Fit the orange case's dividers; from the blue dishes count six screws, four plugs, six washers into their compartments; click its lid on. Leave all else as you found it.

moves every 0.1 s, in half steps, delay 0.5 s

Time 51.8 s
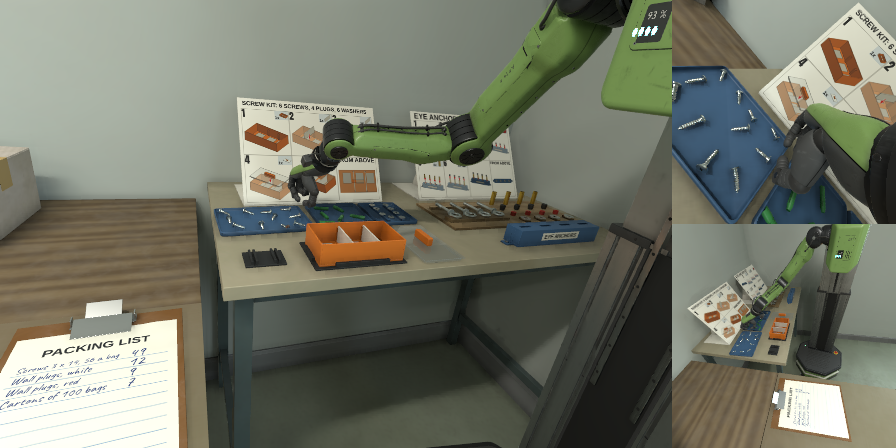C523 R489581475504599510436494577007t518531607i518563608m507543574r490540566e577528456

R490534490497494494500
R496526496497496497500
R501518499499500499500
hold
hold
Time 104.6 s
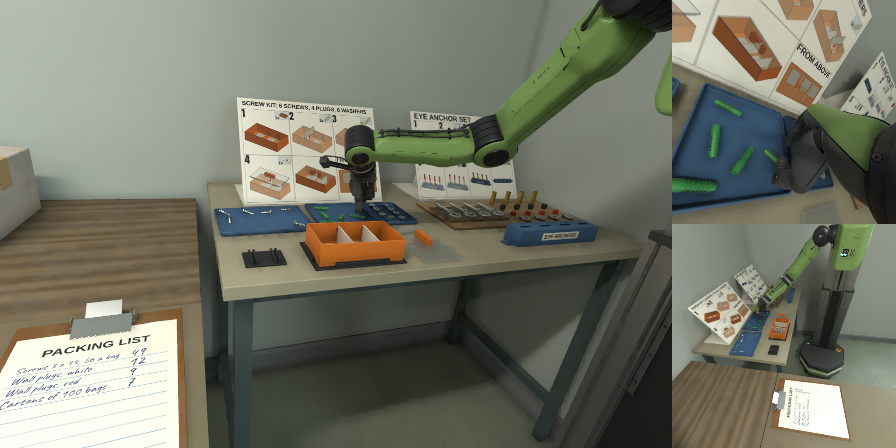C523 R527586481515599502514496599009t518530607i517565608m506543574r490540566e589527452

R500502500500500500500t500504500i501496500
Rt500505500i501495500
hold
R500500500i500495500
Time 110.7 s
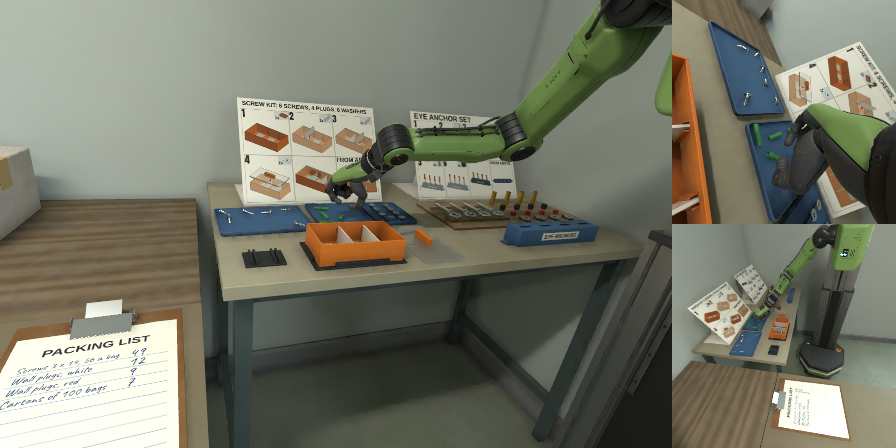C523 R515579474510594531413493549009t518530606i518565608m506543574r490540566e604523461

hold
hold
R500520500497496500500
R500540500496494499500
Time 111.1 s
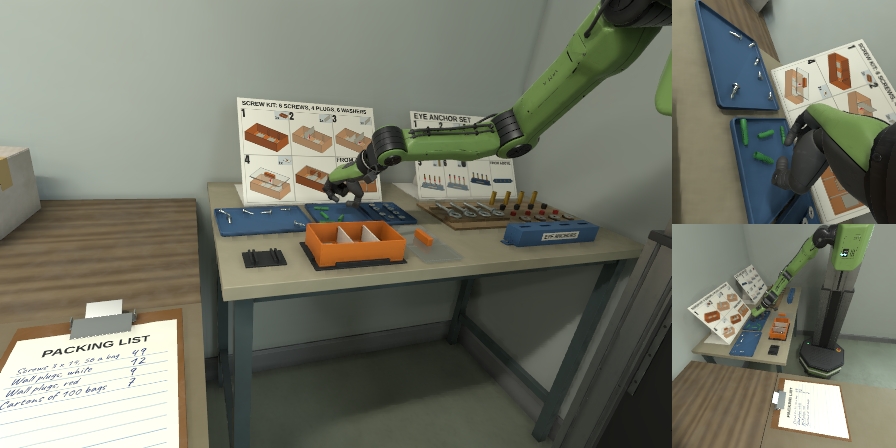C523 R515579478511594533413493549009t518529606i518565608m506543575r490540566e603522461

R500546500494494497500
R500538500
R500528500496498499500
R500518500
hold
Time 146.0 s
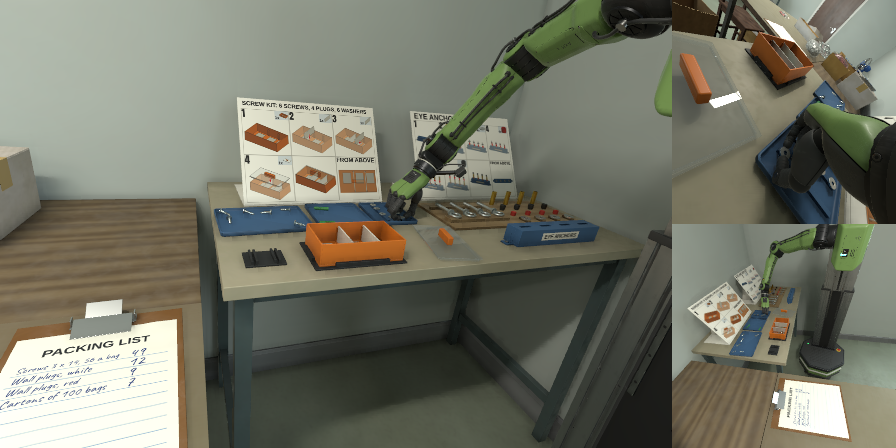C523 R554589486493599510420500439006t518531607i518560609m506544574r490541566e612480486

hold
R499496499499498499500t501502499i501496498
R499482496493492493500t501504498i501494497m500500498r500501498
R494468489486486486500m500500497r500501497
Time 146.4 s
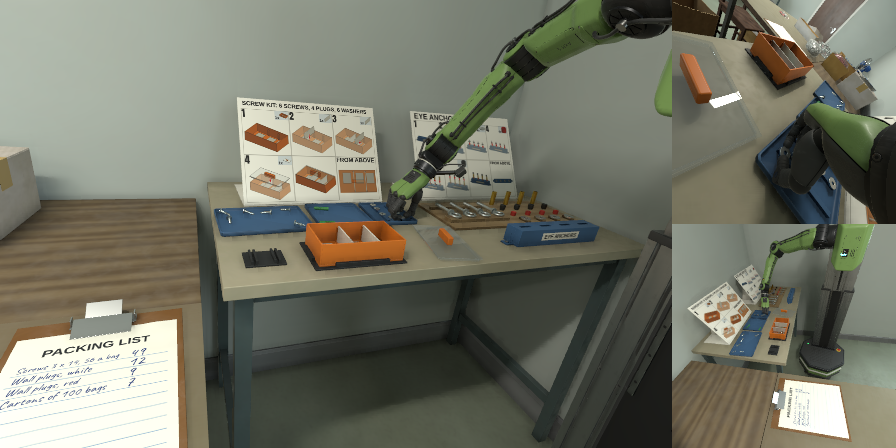C523 R554589486493599510420500439005t517531606i518559607m507544571r490541563e612480486

R475460463486486483500t500505498i501494498
R452460438492490483500m500500497r500501497
R435470424501498490500
R429480421510508499500t500503498i501496499m500501499r500501499
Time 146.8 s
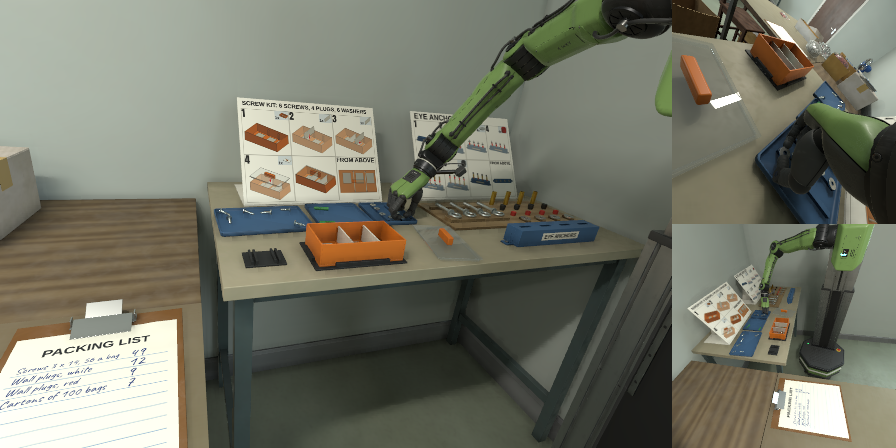C523 R554589486494599509421501438004t518532606i518559608m507544569r490541561e612480486

R436484428517518509500
R452486438521528513500m500500501r500499502
R472486449521538516500
R490486462517544514500
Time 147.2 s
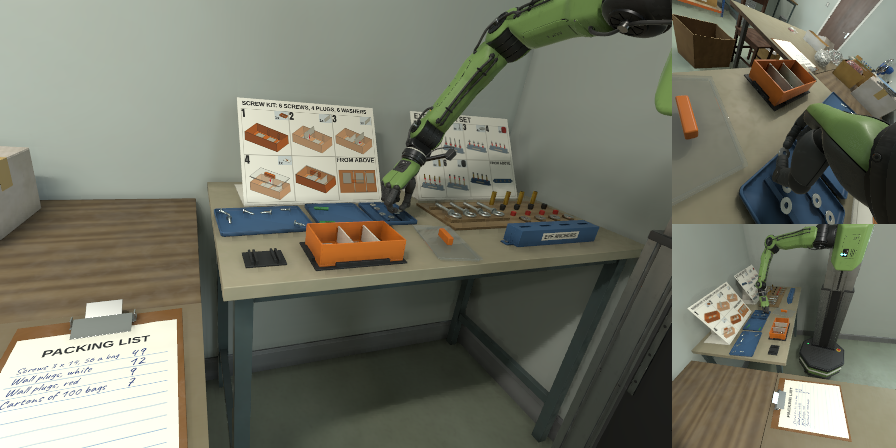C523 R548581477505600501427504432004t518532607i518558608m507544565r490542557e599471486

R507488473511552514500
R518490479507556516500
R525492480501558513500t500505497i500496498
R524494479497558511500i500495498r500501499
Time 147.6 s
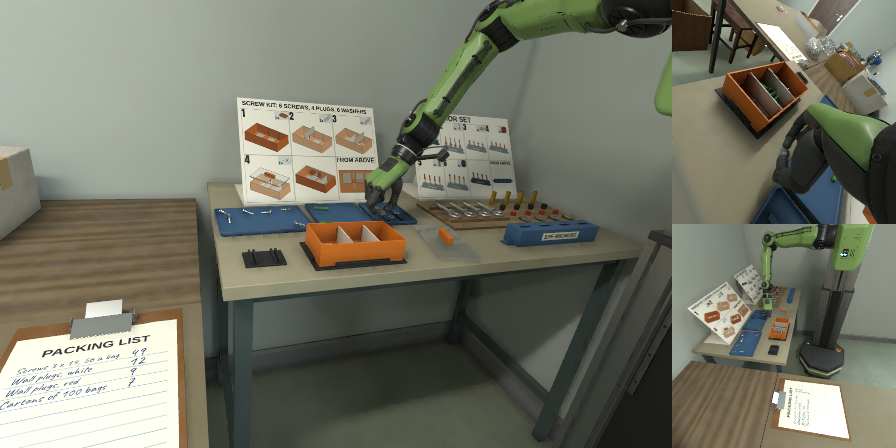C523 R536578463501599513417508445004t518532607i519559608m507544565r490542558e591467485

R516496476492558511500t500506496m500501499r500501498
R509496472487558510500
R500496469484558510500
R493498465482556510500t500505497m500500498r500501499
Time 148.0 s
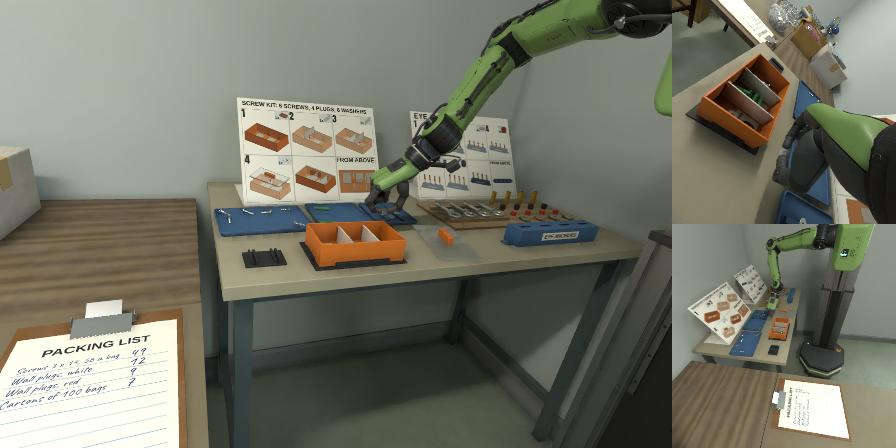C523 R538575457498598521402502481004t518532607i519558608m507544565r490542559e602475486

R484500459479556507500
R479504453477554503500
R479510450477552500500
R479518453477546494500
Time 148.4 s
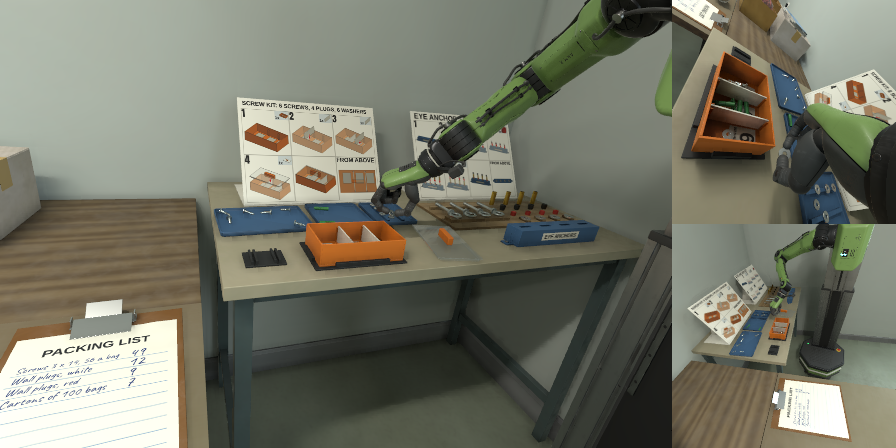C523 R541574452498599514403495523004t518532607i518558608m507545564r490543557e618493481

R486528466484530490500
R494532483493514490500
R500522497497506494500
hold
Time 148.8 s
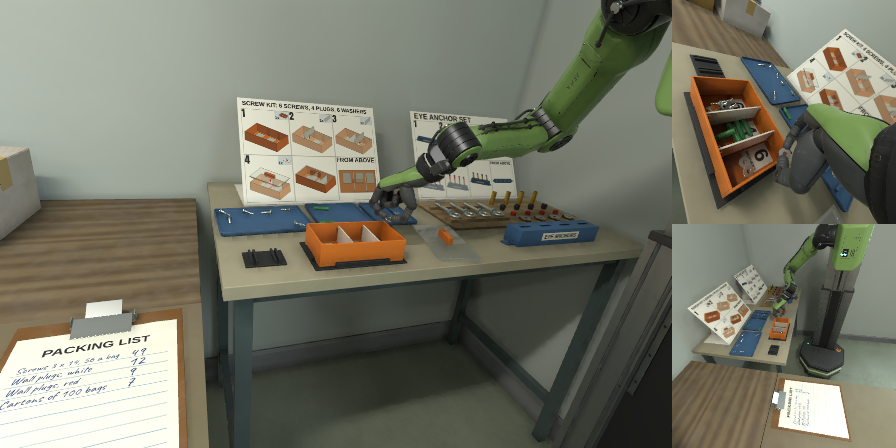C523 R538575442497600499420498560004t517532607i518558608m507545563r490544556e624517465

R500500500
hold
Rt501504497i501497499
R500498500t500501499i500499500
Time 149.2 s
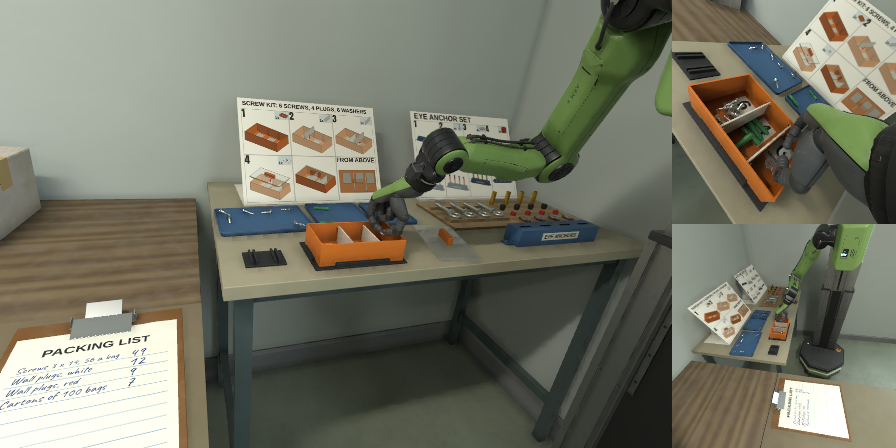C523 R536581435502599490434509574004t517532607i518558608m507545563r490544556e621531450

R500496500t500499500i500501500
R500496500t500498500i500502500
R501494501t500496500i500503500
R503480508504498501500t500495500i500504500
R508470523510496501500t500495500i499508500m500499505r500498504
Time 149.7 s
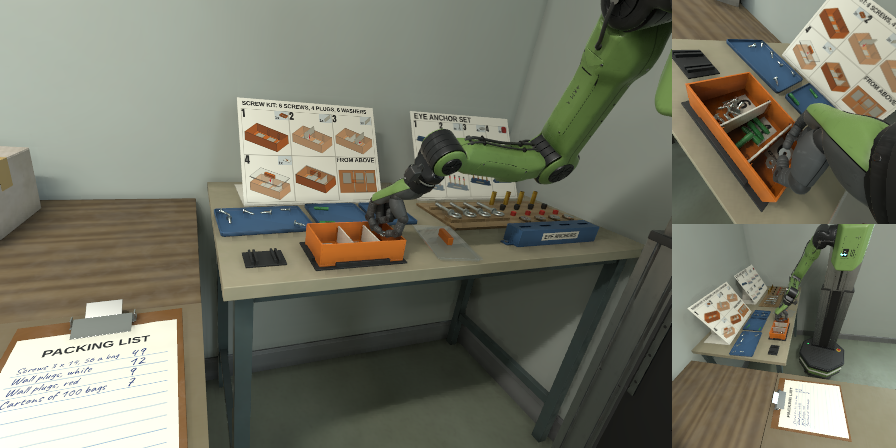C523 R536581435502599490434509575004t518532607i519558608m507545563r490544556e620532450

R514474554518490501500t500497499m500498507r500497506
R521488583525486500500t499499499m500498508r500497507
R527502600525482497500m500500506r500499505
R531508605524478496500m500501505r500500504
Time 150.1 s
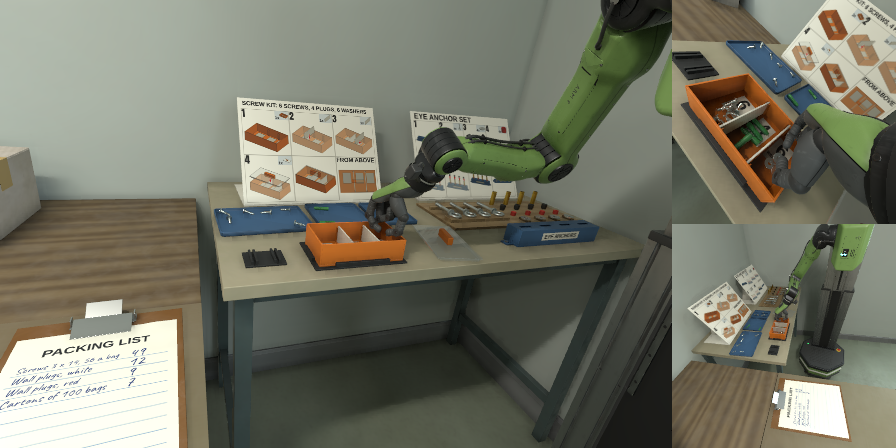C523 R536579436501600491434508575009t518528608i518561608m507545563r490544556e621531451

R532510600523474492500
R531512599521472487500
R531514599520472483500
R531514602517474480500
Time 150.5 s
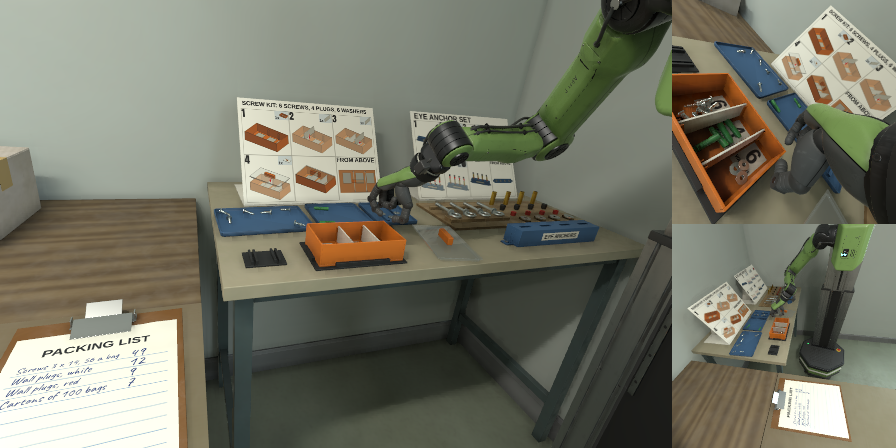C523 R541576452502600507427496568014t517526607i518568608m507543571r490540563e622516467

R530514595516478479500
R527514581513484482500
R521512561509490486500
R516506541506494492500
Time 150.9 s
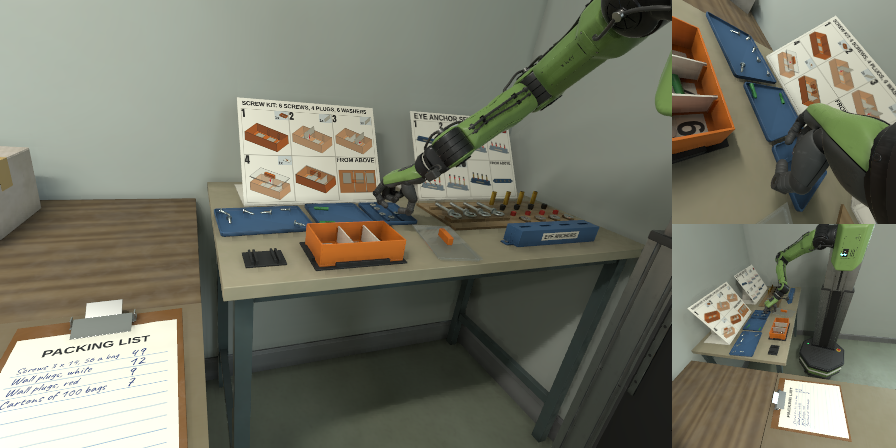C523 R546578472506598521416493554015t517526607i517568608m507544574r490541565e619496480

R508502520
R504500507501500499500
hold
hold
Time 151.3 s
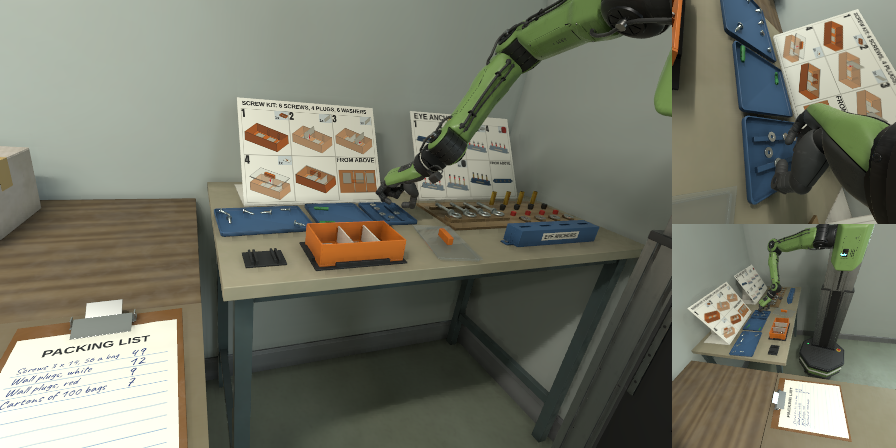C523 R553581492516593533408501540015t517526607i517568608m507544574r490541566e605475486

hold
R497510500493494499500
R496520501489488497500
R497526503484484499500
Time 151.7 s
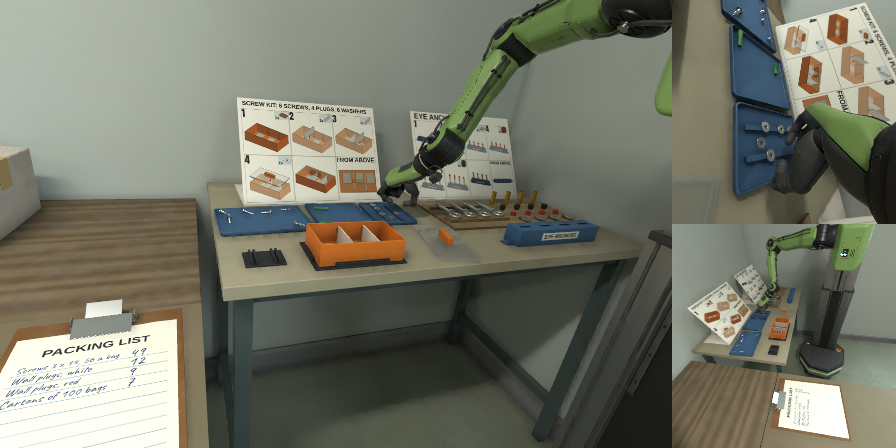C523 R554581495517592534408503539015t517526607i517568608m507544574r490541566e604473486

R500528503483484500500
R501524501484488501500
R500516500489494503500
R499508499
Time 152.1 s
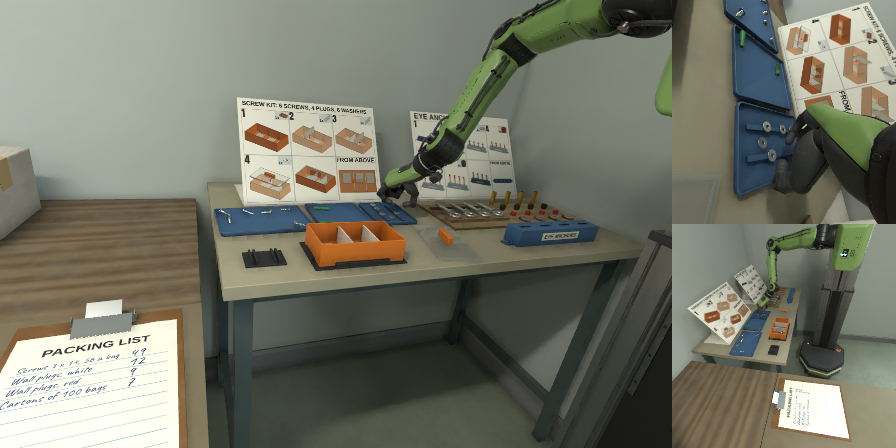C523 R553583495517593532407505536015t517526607i517568608m507544574r490541566e604473486

hold
hold
R500500500t501504500i500496500
Rt501505500i500495500
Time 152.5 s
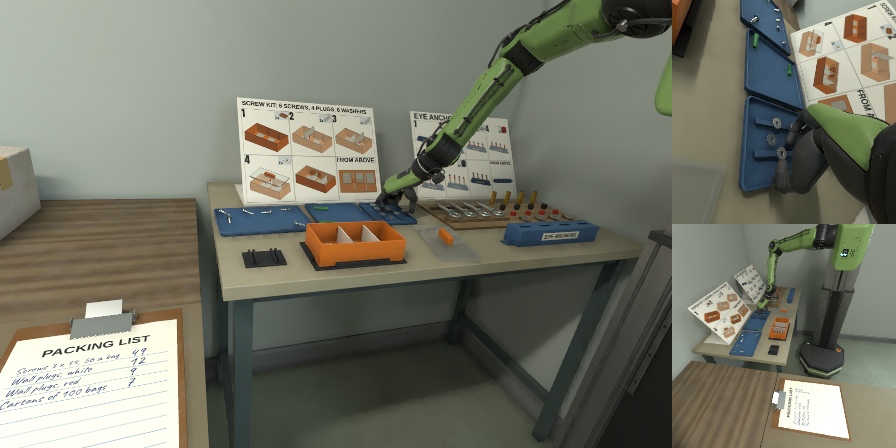C523 R553588495515596523404508527015t517526607i517568608m507544574r490541566e609478486

Ri500495500
Rt500503500i501495500
Ri501495500
Rt500502500i501495500
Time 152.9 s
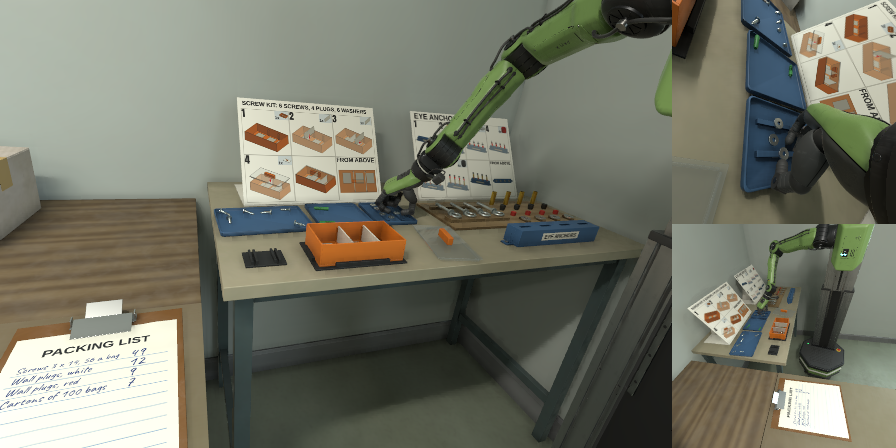C523 R553589495514597522404508526014t517526607i517567608m507544574r490541566e611479486

Rt500498499i500499499
Rt500500498i500499498m500500498r500500499
Rm500500497r500500497
Rt500503499i500497499m500500497
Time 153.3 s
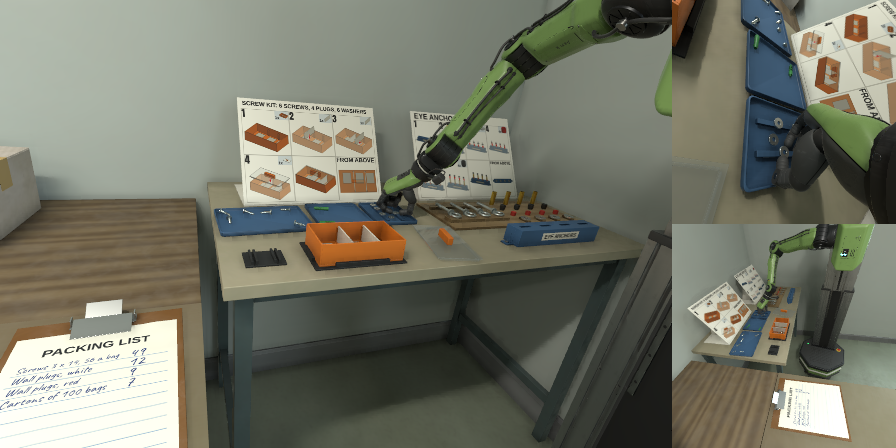C523 R553589495514597522404508526006t517531607i518561608m507544574r490541566e611479486

Rm500500497r500500497
R500498500501500499500m500500497
R497484497510502496500r500501498
R494470489520504494500
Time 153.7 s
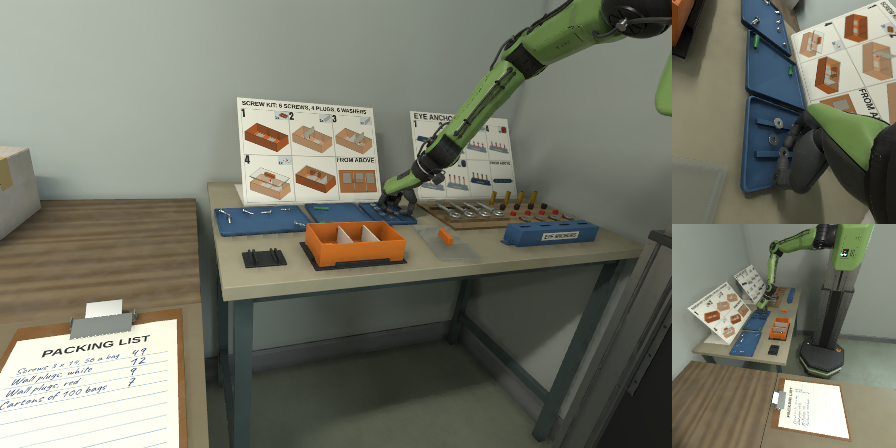C523 R553589495514597522404508526006t517530606i518560607m507544573r490541565e611479486

R486458458520508500500m500500499
R480454426514514508500i500497499m500500499r500500499
R479458408504522518500t501502499m500500498r500500498
R477466404494530523500t501503499i501496499m500500498
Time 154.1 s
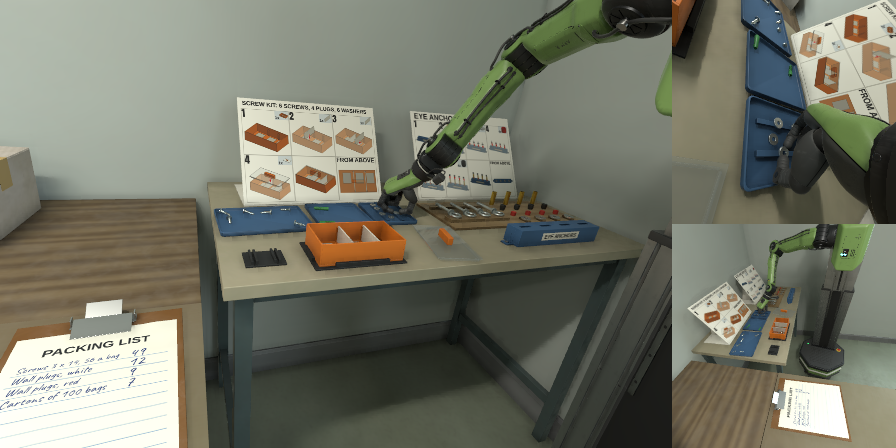C523 R553588495514596523404508527005t517531606i518559607m507544569r490541562e610479486

R476476402487538521500m500500497r500501498
R472482401482542518500t500504497i501496498r500501498
R470488402479542513500m500501498r500501498
R470492405479540507500i500496498m500501498r500501498
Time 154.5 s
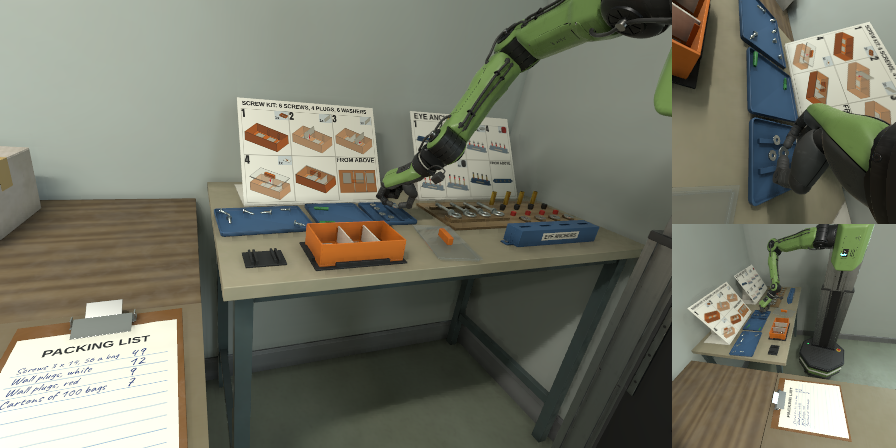C523 R550580485514593533406501535005t517531606i518559607m507544568r490542560e606476486

R472496404476536501500
R475502404475530497500
R477512409473524493500
R479522419475518491500
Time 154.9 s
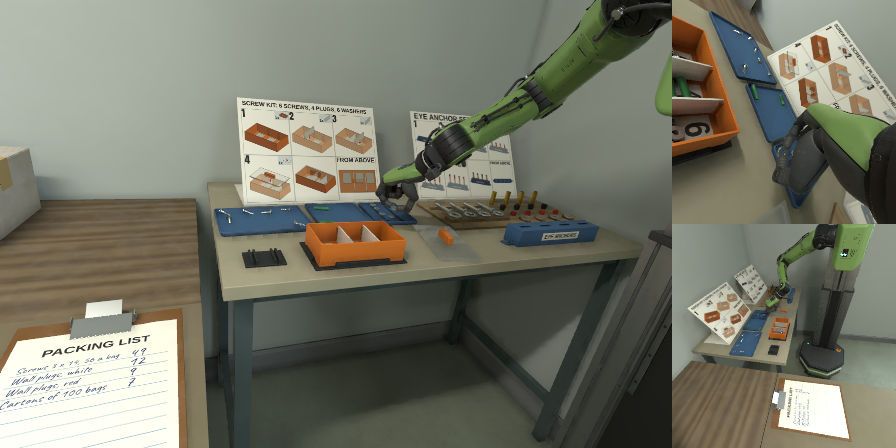C523 R545575464507598521420493560004t518532607i519558607m507544565r490542558e620501478

R486528446482510493500
R494530477490504496500
R499520496
R500508500
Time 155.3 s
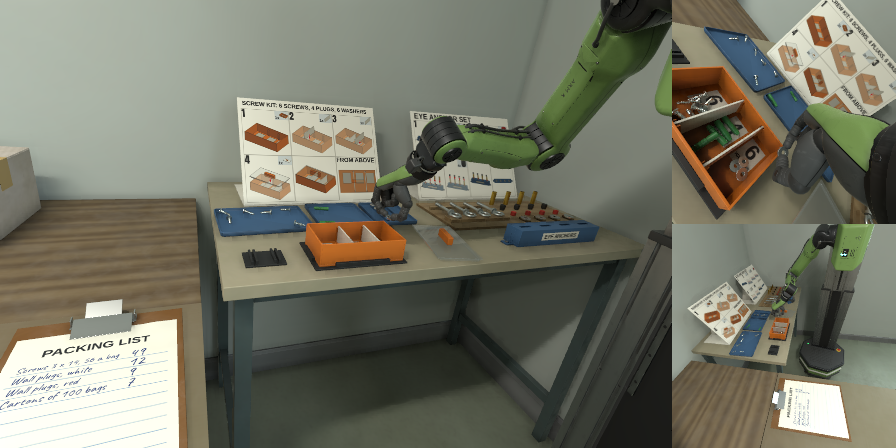C523 R539575441511599498439508579004t518532607i518558607m507545563r490543556e617530452

hold
hold
R500498500t499503498i500497500
R500496500t500501499i500499500
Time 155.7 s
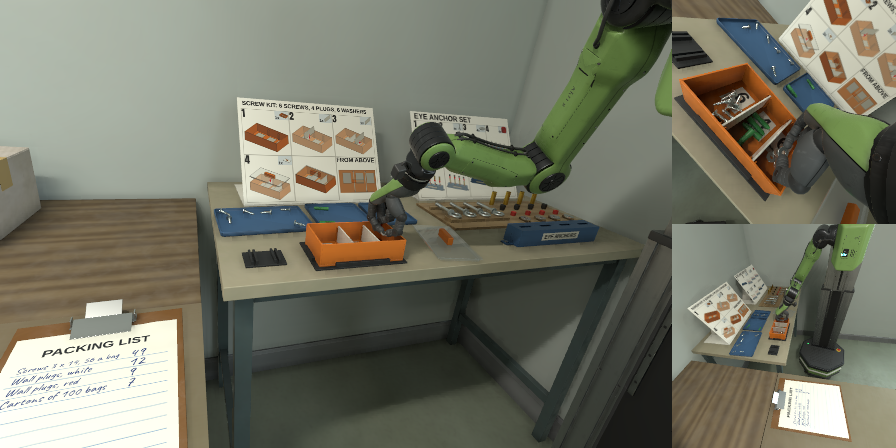C523 R537581433514598490443517581004t518532607i518558607m507545563r490543556e614536444

R501496501t500499500i500501500
R501492501t501497500i500502499
R501482504503500500500t500496500i499503499
R500472514506498503500t500495500i499504500
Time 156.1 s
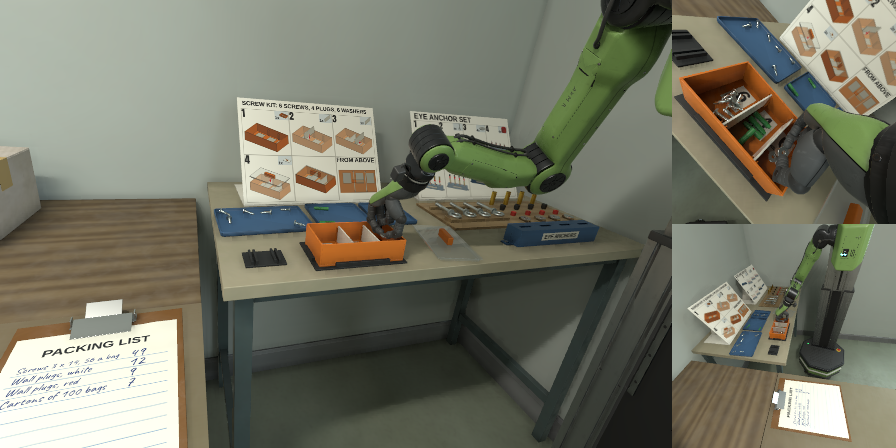C523 R537581433514598489443517580004t518532607i518558607m507545563r490543556e614536443

R501472544514492509500t499496500i499507501m500499505r500498504
R506480574521486513500t499498499m500498507r500499505
R507492595523480514500m500498508r500499505
R506500602523476514500m499500506r500499505
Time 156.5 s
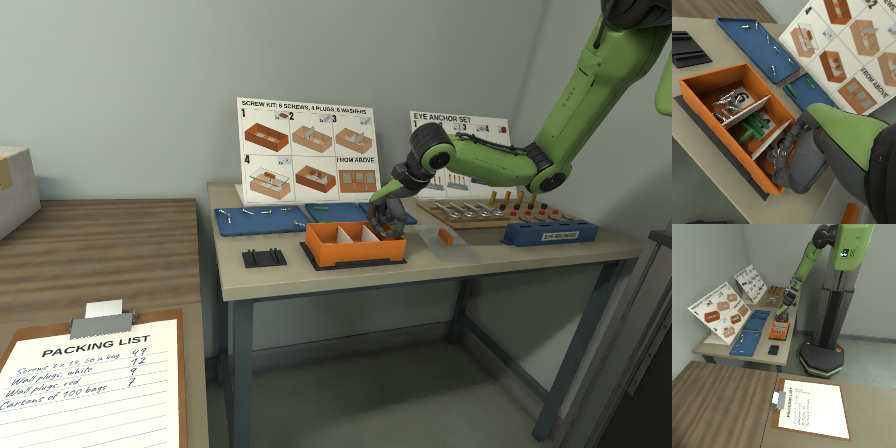C523 R537580434514599490443516581006t518531607i518560607m507545563r490543556e614536444

R504502600521470510500i500501500m499501504r500499505
R503502599518466504500r500499504
R504508600516464499500
R506510602514462492500m500500501
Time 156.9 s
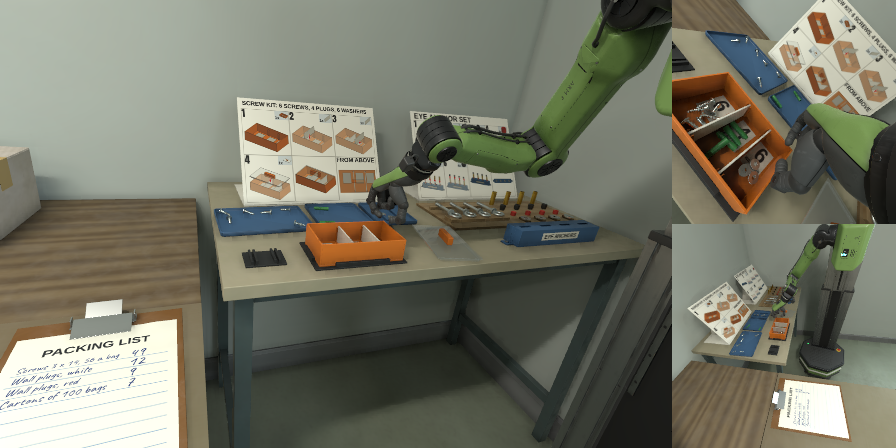C523 R538575445508600502437503577013t517526607i517566607m507543569r490542560e616529453

R506512602511464486500
R504514600509468483500
R504514592506474483500
R504512581503482486500
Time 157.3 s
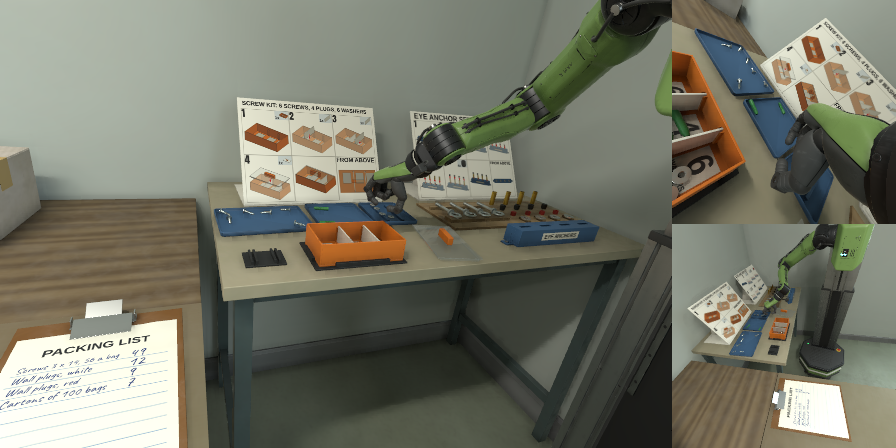C523 R538576470499598519419489558014t517526606i517568607m506544573r490541566e618499479

R506508559499490490500
R504504538497494494500
R501502518
hold
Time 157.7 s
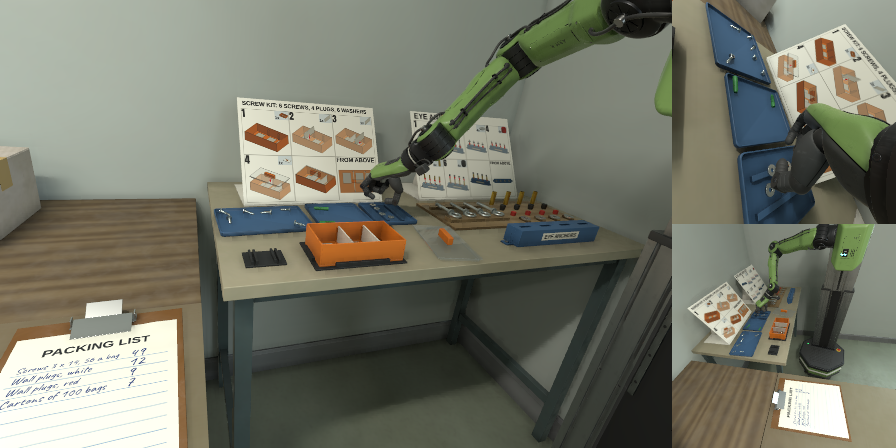C523 R539578489504597525408494538014t517526606i517568607m506543574r490541566e608480486

hold
hold
hold
hold
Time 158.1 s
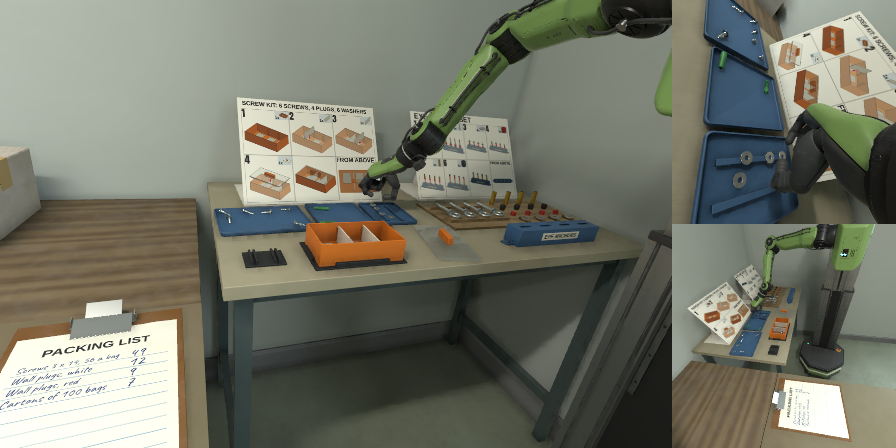C523 R540580501508596525405500531014t517526606i517568607m506543574r490541566e600472486

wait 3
R500512500493498504500
R500526500484494510500
R500534500482494513500
R500534500484496513500
R499528499489498511500
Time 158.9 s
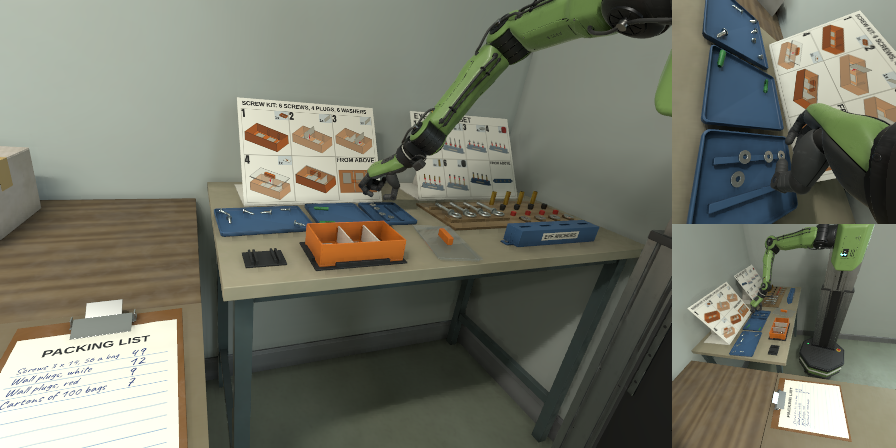C523 R540580501508596525405500531014t517526606i517568607m506543574r490541566e600472486

R499518499493500507500
R499510499
hold
hold
